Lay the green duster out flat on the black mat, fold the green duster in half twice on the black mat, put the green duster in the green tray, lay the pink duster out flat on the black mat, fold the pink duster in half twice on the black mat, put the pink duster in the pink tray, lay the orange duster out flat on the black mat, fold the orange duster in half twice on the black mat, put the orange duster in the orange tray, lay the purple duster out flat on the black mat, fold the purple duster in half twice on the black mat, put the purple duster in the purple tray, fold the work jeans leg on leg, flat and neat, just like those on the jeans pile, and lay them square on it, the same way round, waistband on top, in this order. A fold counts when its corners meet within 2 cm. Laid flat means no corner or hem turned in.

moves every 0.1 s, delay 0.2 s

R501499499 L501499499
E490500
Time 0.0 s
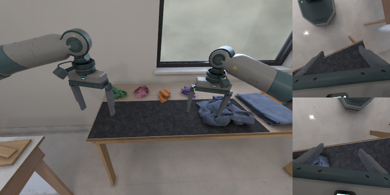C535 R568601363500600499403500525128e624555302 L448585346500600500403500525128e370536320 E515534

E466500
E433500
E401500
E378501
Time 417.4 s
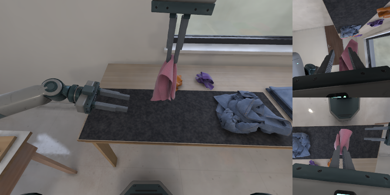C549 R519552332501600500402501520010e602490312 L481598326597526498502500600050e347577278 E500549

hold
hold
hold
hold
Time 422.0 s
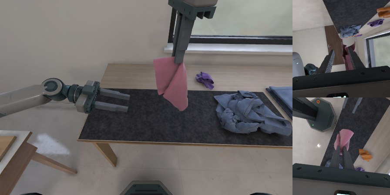C549 R523552333500600499482501598010e602477299 L481598326597526498502500600050e347575279 E500549

R503499498500513500500
R502499498500508501500
hold
hold
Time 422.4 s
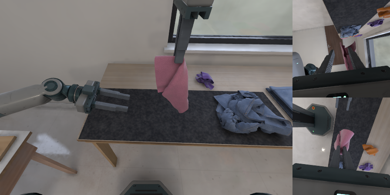C549 R524552333500600500500500600010e601475297 L481597326597526498502500600050e347575279 E500549

hold
hold
hold
hold
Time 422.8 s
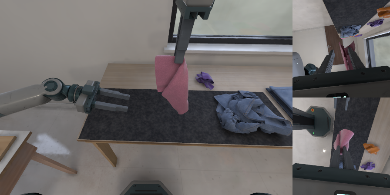C549 R524552333499600500502500600010e601475297 L481597326597526498502500600050e347575279 E500549

hold
hold
hold
hold
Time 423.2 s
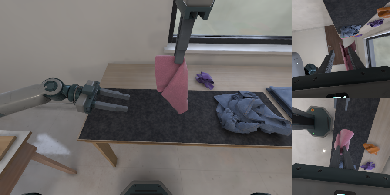C549 R524552333499600500502500600010e601475297 L481597326597526498502500600050e347575279 E500549

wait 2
L504492500500500500480
L508483502
L514473504
L519467506
L523465506
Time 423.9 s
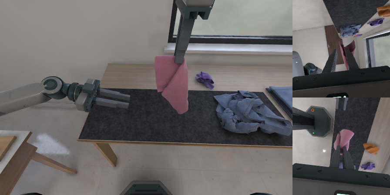C549 R524552333499600500502500600010e601475297 L483594327597526498502500600030e348574281 E500549

L526465506
L531469505
L535473504e521483535
L539481502
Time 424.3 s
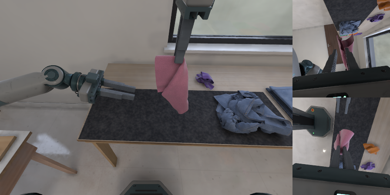C549 R524552333499600500502500600010e601475297 L491583329597526498502500600030e352569290 E500549

L539489501
L534496499
L526500499
L517500498
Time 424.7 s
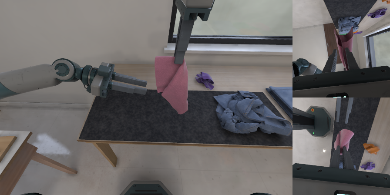C549 R524553333499600500502500600010e601475297 L502579330597526498502500600030e359565300 E500549

Le506496508
hold
hold
hold
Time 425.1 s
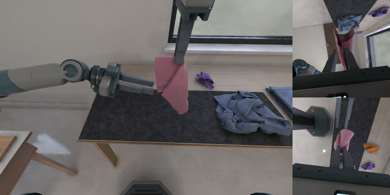C549 R524552333499600500502500600010e601475297 L506579330597526498502500600030e361563304 E500549

hold
hold
L506501499
L512502499
L518504499
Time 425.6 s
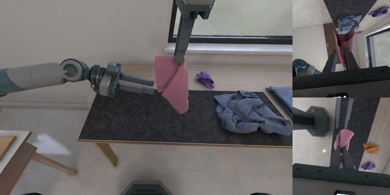C549 R524552333499600500502500600010e601475297 L507579330597526498502500600030e361563304 E500549

L520505498
L519505498
L515504498
hold
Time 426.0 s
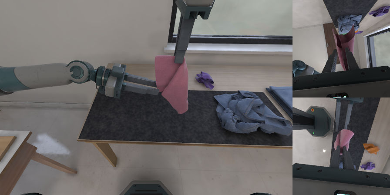C549 R524552333499600500502500600010e601475297 L512581330597526498502500600030e365562308 E500549

hold
hold
hold
L501499499500500500470
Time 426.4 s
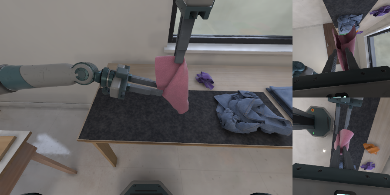C549 R524552333499600500502500600010e601475297 L514581330597526498502500600030e367561310 E500549

hold
hold
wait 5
R501502499 L496494499501500504500
R502504500 L491489500501500509500e497466500
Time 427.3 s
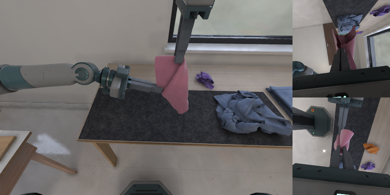C549 R524552333499600500502500600010e601475297 L514581330597526498502500600002e367561310 E500549

R502507500 L485482502501500515500
R502508500 L480478503501500519500
R502509500 L477475504501500521500
R502509500 L474474505500500522500
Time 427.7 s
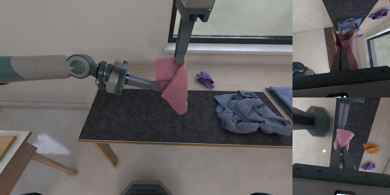C549 R524554333499600500502500600010e602475297 L510577331593537498502500600002e366548310 E500549

R502510500 L473474506500500522500
R503510501 L471474506500500523500e506450494
R503511501 L471474505501500523500
R503510501 L471474505501500522500
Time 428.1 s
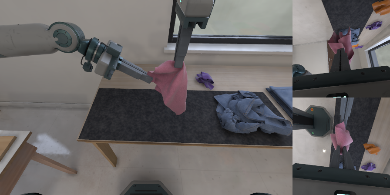C549 R525557334499600500502500600010e602477299 L502569333582558498502500600002e367532308 E500549

R503509500e498502503 L476478503501500519500
R502507500 L482483502501500514500
L489490500500500509500
L495494500500500505500
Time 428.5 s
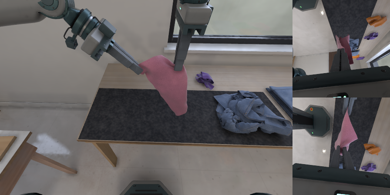C549 R525561335499600500503500600010e602478299 L493562334567574499502500600002e369520306 E500549

hold
hold
hold
hold
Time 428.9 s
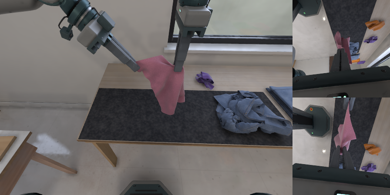C549 R525561335499600500502500600010e602477299 L492561335564577499502500600002e370517306 E500549

R507490498500500499534 L500498499500500501500
R514481498500500500500 L499497500500500503500
R522478498500500504500 L498495501500500506500
R528481498501500509500 L498493502501500508500
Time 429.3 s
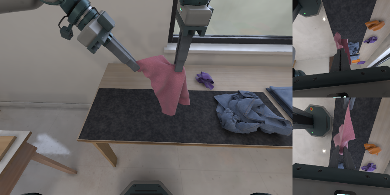C549 R527559334500600499502501600043e604477298 L492561335563577499502500600002e371517306 E500549

R531493498501500515500 L498492502501500510500
R532504499501500519500 L499491502501500511500
R531515500500500522500e568548480 L498491502500500511500e518478504
R530521501500500523500 L497491503500500511500
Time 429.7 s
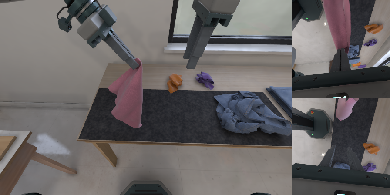C549 R536556334487599500502500600044e620484293 L491559336556583499502500600002e375512307 E500549

R527526502501500524500 L495491503500500510500
R522529502501500524500 L494491503501500510500
R516531502501500524500 L494491502501500510500
R510532503501500524500 L495491503501500510500
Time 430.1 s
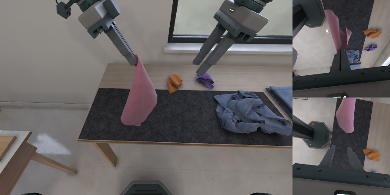C549 R544563335462592500502500600044e640502286 L489556337546589499502500600002e380505308 E500549

R504532503501500524500 L495491502500500511500
R499532503501500524500 L494491502500500511500
R494533503501501524500e521549487 L494491502500500510500
R491534504501501524500 L494491503501500510500
